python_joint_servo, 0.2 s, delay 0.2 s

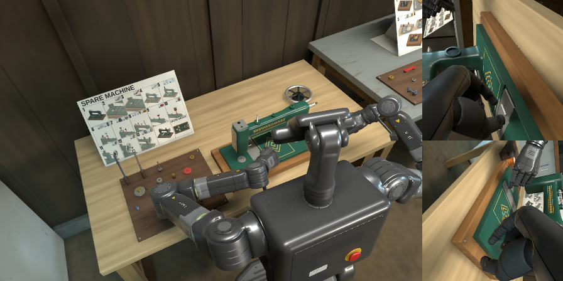R joints -8 57 36 121 -78 85 95, 364 -365 107, 50 3 -86, -5 100 1, 10, tips 15 29 124, 15 64 125, 6 43 75, -10 40 66, -22 39 59. L joints 70 23 -88 130 11 -73 5, 407 -61 65, 75 5 -65, -6 100 0, 8, tips 15 -31 125, 15 -63 126, 7 -44 74, -10 -40 66, -21 -39 59. Torso joints 206. Base. Camera -245 318 1036, 64 -18 -75, -36 -93 -8
right.servo_j([-0.135, 0.992, 0.620, 2.117, -1.370, 1.490, 1.665])
right.gripper.move(0.010)
right.move_thumb(0.015, 0.029, 0.124)
right.move_index(0.015, 0.064, 0.125)
right.move_middle(0.006, 0.043, 0.075)
right.move_ring(-0.010, 0.040, 0.066)
right.move_little(-0.022, 0.039, 0.059)
left.servo_j([1.217, 0.398, -1.542, 2.268, 0.197, -1.269, 0.089])
left.gripper.move(0.008)
left.move_thumb(0.015, -0.031, 0.125)
left.move_index(0.015, -0.063, 0.126)
left.move_middle(0.007, -0.044, 0.074)
left.move_ring(-0.010, -0.040, 0.066)
left.move_little(-0.021, -0.039, 0.059)
torso.move(0.206)
base.move(0.000, 0.000, 0.000)

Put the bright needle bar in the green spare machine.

right.move_thumb(0.015, 0.030, 0.124)
right.move_index(0.015, 0.065, 0.126)
right.move_ring(-0.010, 0.040, 0.065)
left.servo_j([1.288, 0.492, -1.405, 2.279, 0.645, -1.206, 0.069])
left.gripper.move(0.014)
left.move_thumb(0.016, -0.026, 0.125)
left.move_index(0.015, -0.067, 0.126)
left.move_middle(0.006, -0.044, 0.075)
left.move_ring(-0.010, -0.040, 0.067)
